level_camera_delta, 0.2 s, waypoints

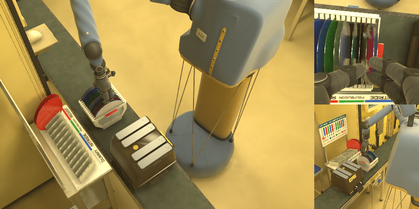R -255 1572 1073, 5 100 -7, 61 -9 -79, 6, tips 0 -15 175, 15 13 177, -15 14 178. Base. Camera 1811, 1 84 55, 100 -2 0

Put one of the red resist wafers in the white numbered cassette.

R488464497500499500501t500500500i500501501m500500500 B500500500
